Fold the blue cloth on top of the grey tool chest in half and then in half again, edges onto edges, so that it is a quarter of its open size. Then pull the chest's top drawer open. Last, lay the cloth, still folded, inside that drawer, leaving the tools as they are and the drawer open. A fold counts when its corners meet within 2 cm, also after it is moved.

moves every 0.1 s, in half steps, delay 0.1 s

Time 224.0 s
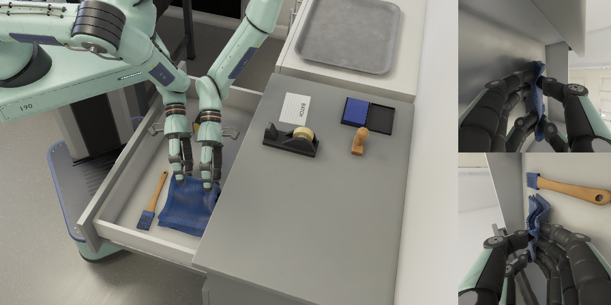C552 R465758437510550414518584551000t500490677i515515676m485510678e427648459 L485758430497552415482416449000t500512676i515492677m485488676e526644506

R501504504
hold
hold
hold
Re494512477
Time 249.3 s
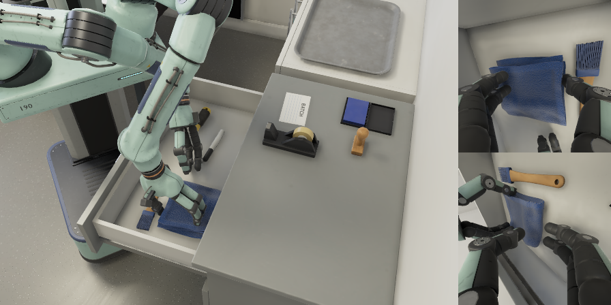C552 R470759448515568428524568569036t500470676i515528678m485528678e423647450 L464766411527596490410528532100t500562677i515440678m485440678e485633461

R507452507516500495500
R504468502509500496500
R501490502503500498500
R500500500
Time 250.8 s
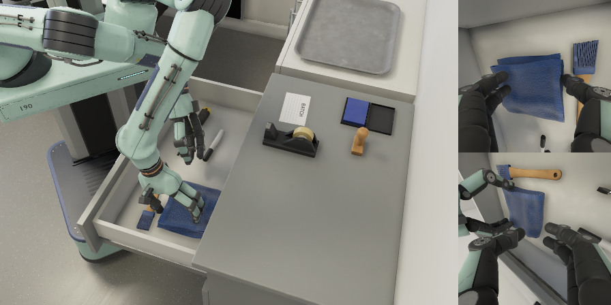C552 R472751450517575436527559576036t500470676i515528678m485528678e417641443 L463764412527596490410529532100t500563677i515440678m485440678e485631462

R500500500 L491470504
L492458503
L493448497
L494446495
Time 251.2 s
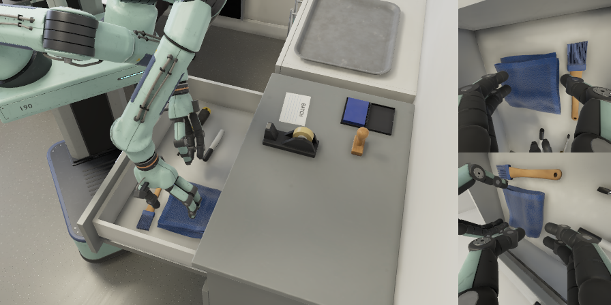C552 R472751450517575436527559576036t500470676i515528678m485528678e417641443 L461758413527596490410529532099t500562677i515440678m485440678e484626463

L496456495
L496470498e503486510
hold
L500498500
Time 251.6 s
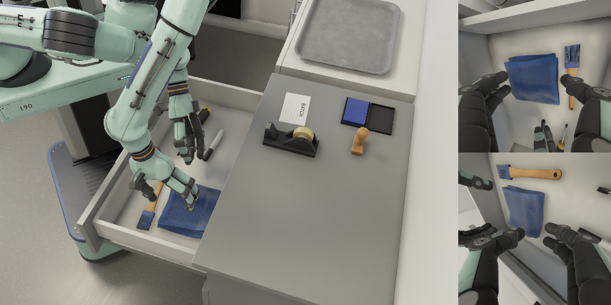C552 R472751450517575436527559576036t500470676i515528678m485528678e417641443 L460748412527596490410529532099t500562677i515440678m485440678e484620467

hold
hold
R500486500504500499500t500496500i500503500m500504500 L500484500
R497468500509500499500t500493500i500507500m500507500 L502466499501500502500
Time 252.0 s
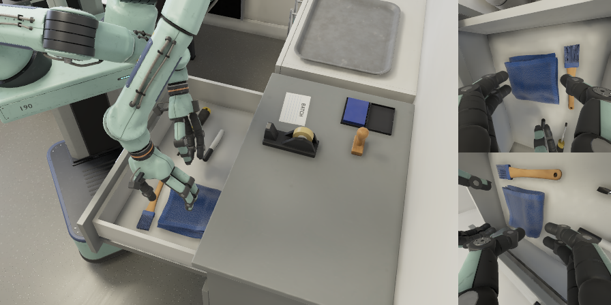C552 R472751450517575436527559576036t500470676i515528678m485528678e417641443 L460748412527596490410529532099t500562677i515440678m485440678e484620467

R496444501514500495500t500490500i500510500m500510500 L503442498502500503500
R496428501518500494500t500489500i500512500m500511500e449454453 L504424499502500503500
R492418499520500493500t500489500i500512500m500512500e437452447 L506412498502500506500
R484416499521500492500t500488500i500512500m500512500e430452447 L510410497502500506500
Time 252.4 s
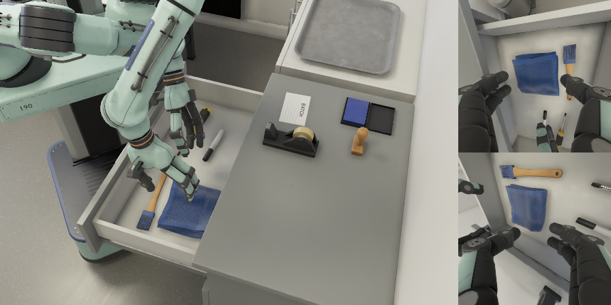C552 R471738451520581445529549582057t500459676i515539678m485539678e409633436 L461734412525596491409527532099t500562677i515440678m485440678e484613472

R471420501523500494500t500491500i500509500m500510500e422450448 L527418493503500508500
R457424502521500495500t500494500i500506500e418456448 L546428489503500508500
R447430502520500493500e414462449 L567442483503498508500
R444434504520500493500e410470451 L578452481503498508500
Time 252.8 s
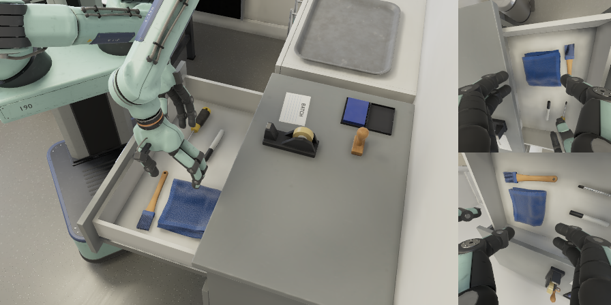C552 R464721451525587458531534589078t500449676i515549678m485550678e393623425 L468717410520598492408521533099t500562677i515440678m485440678e488605482

R444438504520502493500e409472457 L578460481503500508500
R446446504518502494500e415476465 L571464483503500508500
R458458503513500498500e432482475 L557472486502500506500
R471472501510500500500 L539482492
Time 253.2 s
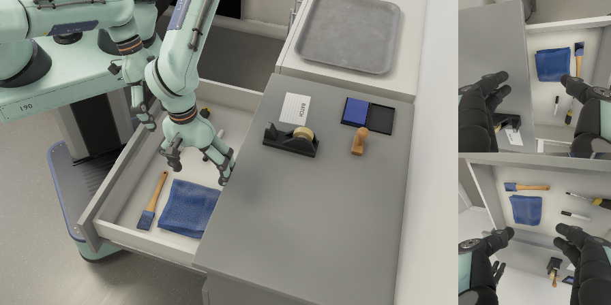C552 R452709453530590469533520592079t500449676i515550678m485550678e374617416 L483709406514599495407515533099t500562677i515440678m485440678e493605488

R487486499 L519492496
hold
R500500500500500500500
L500500500
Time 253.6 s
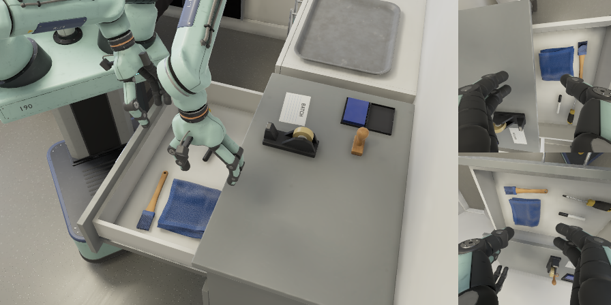C552 R450706453530591472533517593079t500449676i515550678m485550678e368615414 L487707405513599495407514533099t500562677i515440678m485440678e495605489

R500500500
hold
hold
hold
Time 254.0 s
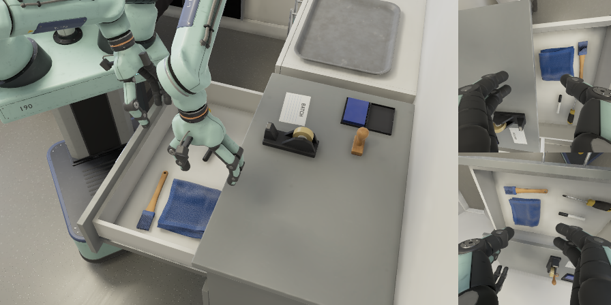C552 R450706453530591472533517593079t500449676i515550678m485550678e368615414 L487707405513599495407514533099t500562677i515440678m485440678e495605489

hold
hold
